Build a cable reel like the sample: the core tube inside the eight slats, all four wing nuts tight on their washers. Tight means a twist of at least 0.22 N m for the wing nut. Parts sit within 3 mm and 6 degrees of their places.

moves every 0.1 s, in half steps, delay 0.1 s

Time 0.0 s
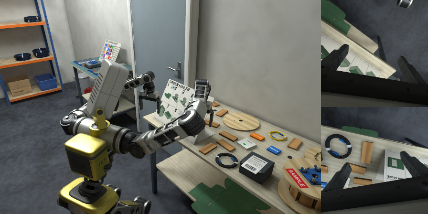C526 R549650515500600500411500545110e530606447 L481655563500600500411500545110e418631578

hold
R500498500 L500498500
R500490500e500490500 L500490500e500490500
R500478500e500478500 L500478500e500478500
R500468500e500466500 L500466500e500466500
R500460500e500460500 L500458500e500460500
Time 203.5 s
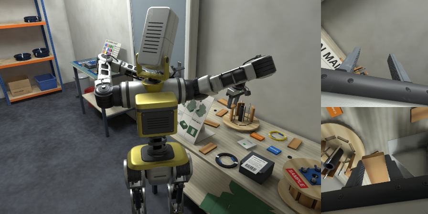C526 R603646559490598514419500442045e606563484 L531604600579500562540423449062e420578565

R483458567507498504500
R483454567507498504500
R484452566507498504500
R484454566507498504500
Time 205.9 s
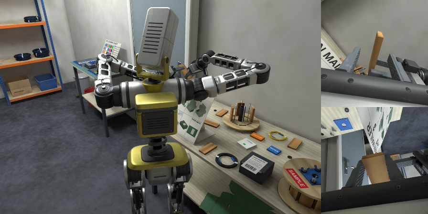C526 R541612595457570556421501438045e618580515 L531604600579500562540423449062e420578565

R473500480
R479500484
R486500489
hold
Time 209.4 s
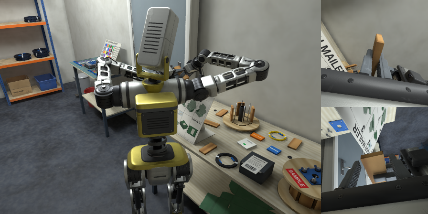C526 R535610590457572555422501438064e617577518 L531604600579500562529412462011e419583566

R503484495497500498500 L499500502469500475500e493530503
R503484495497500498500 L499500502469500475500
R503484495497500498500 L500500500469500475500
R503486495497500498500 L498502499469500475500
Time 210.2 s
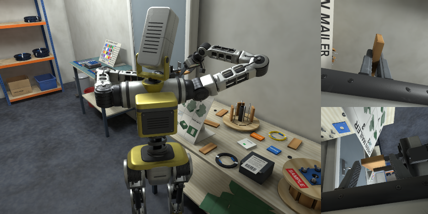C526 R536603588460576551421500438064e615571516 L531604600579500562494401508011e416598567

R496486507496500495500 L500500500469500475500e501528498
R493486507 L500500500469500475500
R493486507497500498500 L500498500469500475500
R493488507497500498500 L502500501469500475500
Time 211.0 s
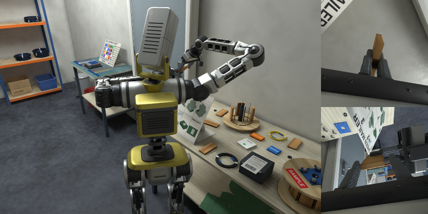C526 R534597591463580547421500438064e608559518 L531604600579500562460424551011e416613566

R496490507497500498500 L500500500477500480500
R497492505 L500500500483500486500
R498496503 L500500500489500491500
R499498502
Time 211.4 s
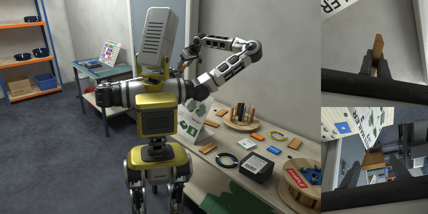C526 R533595593465582545421500438064e606556520 L531604600579500562451440563011e417619564

hold
hold
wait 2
R503500499
hold
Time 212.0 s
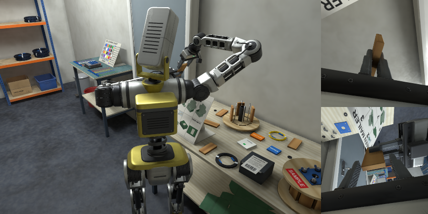C526 R533595593464582546421500438064e606555520 L531604600579500562449443564011e418620564

R502500501
hold
hold
R502500501
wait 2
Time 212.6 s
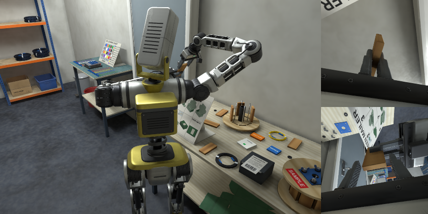C526 R533595593464582546421500438064e606556520 L531604600579500562449442564011e418620564

hold
R500500500500500500460
R500500500500500500460
R500500500500500500460
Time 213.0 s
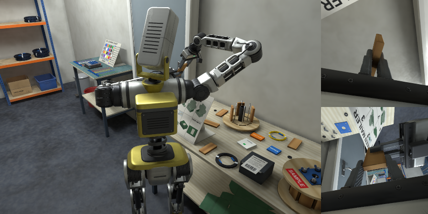C526 R533595593464582546421500438046e606556520 L531604600579500562449442564011e418620564

R500500500500500500490
R500500500500500500490
R500500500500500500490
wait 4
L498500499500500500540
L498500499500500500540
L500500500500500500540
L500500500500500500516
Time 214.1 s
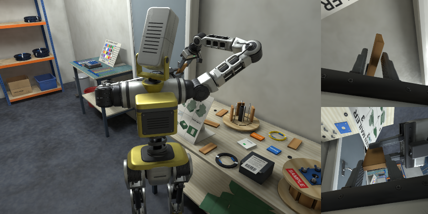C526 R533595593464582545421500438045e606556520 L531604600579500562449442564046e418620564

hold
hold
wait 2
R505500503
R512500508
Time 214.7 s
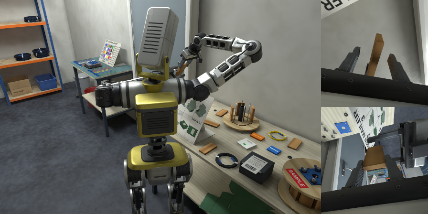C526 R533595593464582545421500438045e606556520 L531604600579500562449442564062e418620564

R521500516
R531500522
R542504527498502499500
R553508529496504500500
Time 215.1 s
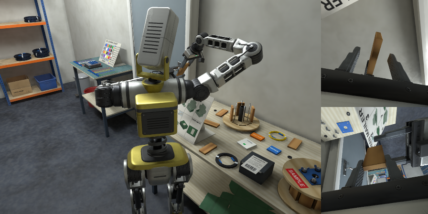C526 R538595596464582545421500438045e608558520 L531604600579500562449442564062e418620564

R562512526492508497500
R568516520489510498500
R572518513488510497500 L500500500503500502500e496488502
R576520511486512496500 L500500500508500505500e496484502
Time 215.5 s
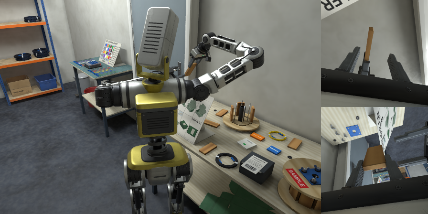C526 R550597602467584543418497442045e611564521 L531604600579500562449442564062e418620564

R578522512486512496500 L500500500514500511500e495482504
R577522514485512497500 L500500500518500516500
R576520511485514497500 L500500500523500520500
R575520506486514496500 L500498500529500521500
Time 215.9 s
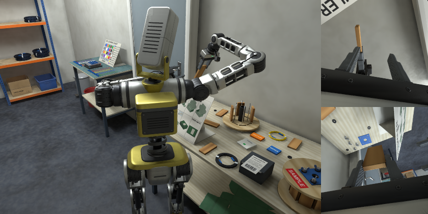C526 R567602604472589536414493450045e613569521 L531604600579500562454433558062e417616565

R574522493489514495500 L500500500530500524500
R571526482486516496500e511524486 L500500500530500524500
R568528472486516496500e511524479 L500500500530500524500
R564530463487516494500e511524472 L500500500530500524500
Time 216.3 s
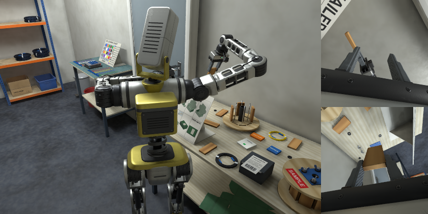C526 R583607603477593530409491460045e615574520 L531604600579500562467415542062e416610566

R563530455487518494500 L500500500530500524500
R562530452485518493500 L501500498530500524500
R563530450485518493500 L500500500530500524500
R564530453487518494500 L500498500528500523500
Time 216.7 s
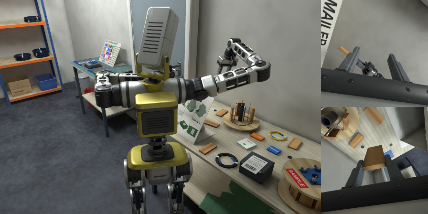C526 R596613594484596523404491473045e617577512 L531604600579500562483404521062e416603567

R564530453487518494500 L500500500528500523500
R564532453486518496500 L500500500530500524500e504462500
R563532455486518496500 L500500500530500524500e503460499
R562530456487518494500 L500500500530500524500e506462499
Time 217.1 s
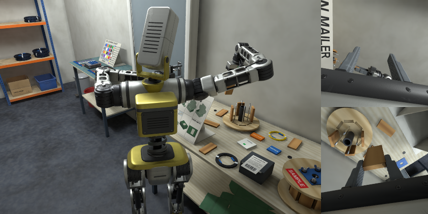C526 R610620584490598515401492487045e615572504 L531604600579500562501400499062e416595567

R561532461485518493500 L500500500530500524500
R558538469487518494500 L500498500530500524500
R554548480488518492500 L500500500530500524500
R546554487490518493500 L500500500528500523500
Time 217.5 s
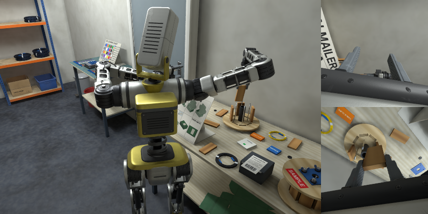C526 R623627576495600506400495501045e614571501 L531604600579500562518404477062e417588567

R532560495493514496500 L500500500526500519500
R522564500495508497500 L501500498522500517500
R510564499498504496500 L500500500516500513500
R503566499 L500500500511500509500
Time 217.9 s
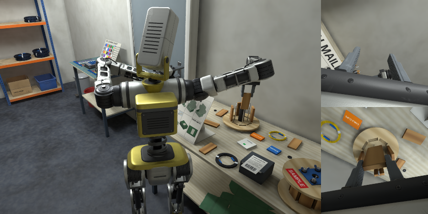C526 R631640574499600501401499511045e615573504 L531604600579500562532415459062e419582566

R503566499
R504566500
R502564501
R498558499
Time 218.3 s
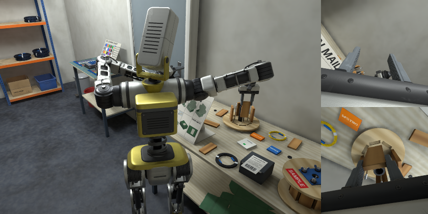C526 R632654574500600500401500512045e617576507 L531604600579500562536418455062e419581566

R498548499500500500500
R498538499
R500526500
R500514500
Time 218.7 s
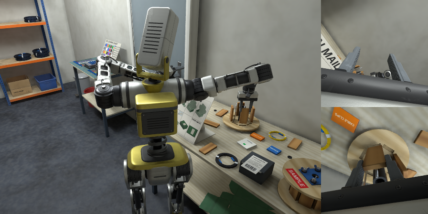C526 R631665574500600500401500512045e618579510 L531604600579500562535418455062e419581566

R499506502
hold
hold
hold
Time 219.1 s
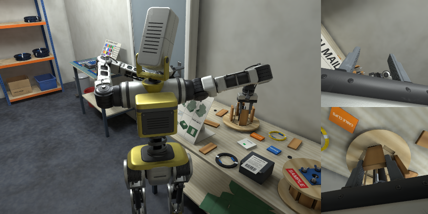C526 R631667574500600500401500512045e618580510 L531604600579500562535418455062e419581566

R501502498
R501506498501502498500
R500506500
R502504501499500497500
hold
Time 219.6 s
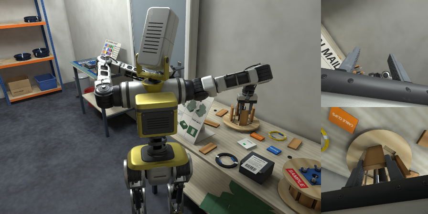C526 R631668574501600501401501513045e618580510 L531604600579500562535418455062e419581566

R500502500
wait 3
R500502500
R500504500
R500506500
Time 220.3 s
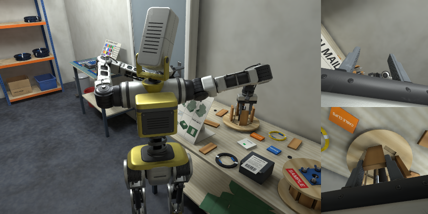C526 R632669574502600500401502512045e618581511 L531604600579500562535418455062e419581566

R500506500
R500506500
R500506500
R500506500
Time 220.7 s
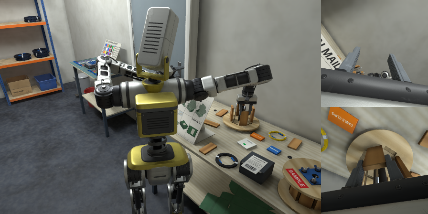C526 R632670574502600500401502512045e618581511 L531604600579500562535418455062e419581566

R500506500
L502500501
R500508500
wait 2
R501506498
hold
R503504499
hold
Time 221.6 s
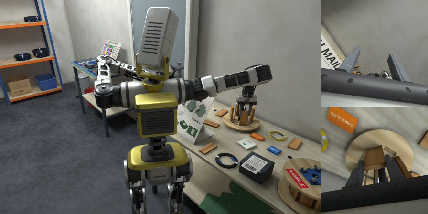C526 R632670574502600501401502513045e618581511 L531604600579500562535418455062e419581566

hold
hold
R500502500501500498514
R500502500500500500513
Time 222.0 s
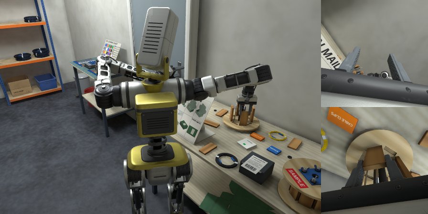C526 R632670574502600500401501513046e618581511 L531604600579500562535418455062e419581566

hold
R500500500
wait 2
R500494500
R500484500
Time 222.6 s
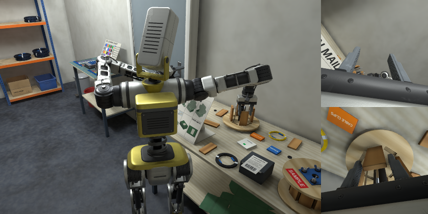C526 R632671574501600500401501513058e618581511 L531604600579500562535418455062e419581566

R500468500
R500456500
R501446503501502498500
R498444506
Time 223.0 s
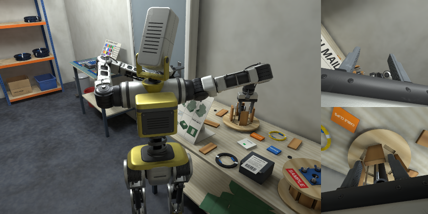C526 R632664574501600500401501513058e617579509 L531604600579500562535418455062e419581566

R490452515500506500500
R481464526502510501503
R470478543503516499503
R461490556503520499495
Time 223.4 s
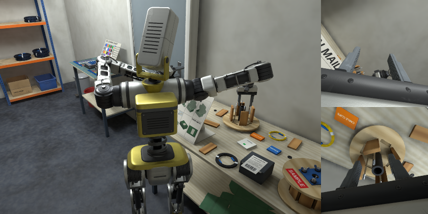C526 R630654577502600501401502517061e617577508 L531604600579500562535418455062e419581566

R457498563504524500500
R456502564506524499500
R455502566506524499500
R457502567506524499500
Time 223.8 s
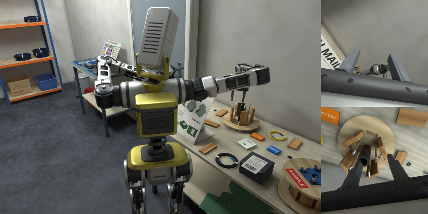C526 R621653590503600504406502533056e619585517 L531604600579500562535418455062e419581566

R458506566506524499500
R459512559506524499503
R466526552506520499500
R473542545504518498495
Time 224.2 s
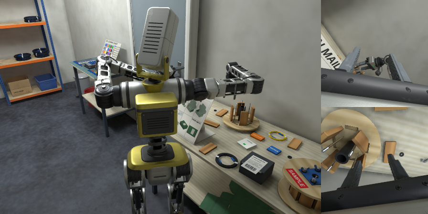C526 R612654603505600507413501550059e618602528 L531604600579500562535418455062e419581566

R481558537505516496500
R484568532505514496500
R484572528507512497500
R485570526507512497500
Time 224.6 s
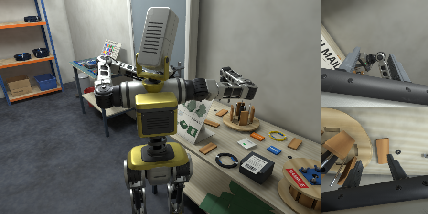C526 R607666612508599509420501560054e614613536 L531604600579500562535418455062e419581566

R488564523505510496500
R490554520505508496500
R493538515504506498500
R496526509501504498500
